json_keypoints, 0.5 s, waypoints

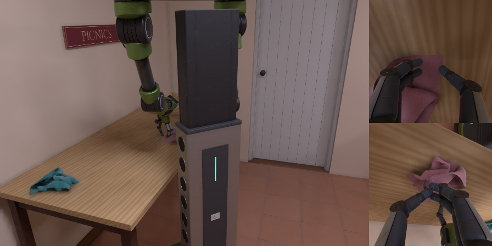R 530 -193 110, 13 30 -94, -93 37 -2, 0, tips 0 -6 143, 12 5 145, -12 5 145. L 530 -34 41, -3 -1 -100, 89 45 -3, 31, tips 0 25 145, 12 -24 147, -12 -23 147. Base. Camera -1060 515 726, 86 -37 -34, -41 -91 -3
{"right": {"points": [514.2, -229.3, 223.6, 539.7, -196.7, 110.5, 521.1, -189.3, 110.2], "thumb": [0.0, -6.1, 142.9], "index": [11.5, 5.3, 145.2], "middle": [-11.5, 5.4, 144.7]}, "left": {"points": [533.7, -32.7, 160.8, 553.0, -22.4, 40.1, 507.1, -45.4, 41.7], "thumb": [0.0, 24.9, 145.0], "index": [11.5, -23.8, 146.9], "middle": [-11.5, -23.4, 147.1]}, "base": [0.0, 0.0, 0.000]}

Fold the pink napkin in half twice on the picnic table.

{"right": {"points": [514.3, -229.4, 223.5, 539.7, -196.7, 110.5, 521.1, -189.4, 110.2], "thumb": [0.0, 3.2, 138.5], "index": [11.5, -2.8, 141.6], "middle": [-11.5, -1.1, 142.1]}, "left": {"points": [531.9, -32.9, 139.4, 552.7, -22.2, 18.9, 507.1, -46.3, 20.0], "thumb": [0.0, 25.4, 145.1], "index": [11.5, -24.4, 146.7], "middle": [-11.5, -23.3, 147.1]}, "base": [0.0, -0.1, 0.000]}
